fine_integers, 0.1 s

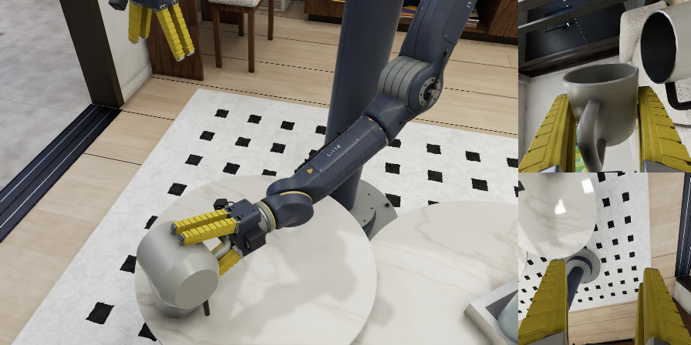R 558 -161 904, 0 0 -100, 20 -98 0, 110. L 788 214 724, 99 -12 0, 2 14 -99, 98. Camera 974 606 1325, -50 -53 -68, -74 68 1
55777,-16070,90430,31248,3223,-1,11012,78769,21448,72369,-10417,13476,-11967,9757

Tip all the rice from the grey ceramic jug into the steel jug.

55754,-16080,90431,31246,3231,-5,11020,78849,21238,72469,-10161,13584,-11741,8906
